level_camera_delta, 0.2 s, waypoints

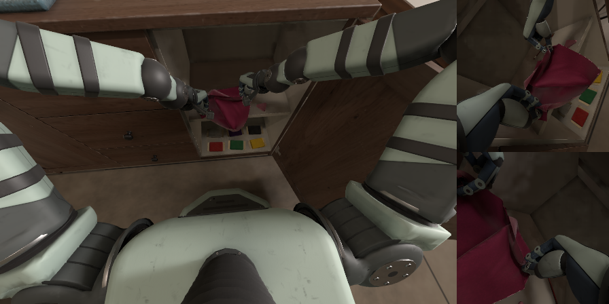R 57 432 439, -8 99 14, -47 -16 87, 0, tips 12 33 105, 20 39 104, 5 41 107, -8 36 47. L -90 427 353, 0 100 1, -24 1 -97, 0, tips 14 -38 102, 21 -47 105, 5 -46 104, -9 -36 47. Camera 946, 0 91 42, 100 0 0

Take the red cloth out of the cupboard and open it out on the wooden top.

R506489462494503497500t503523490i497492496m498488493r500500500 L487490474499502500501t501489495i498508497m500506497r500500500
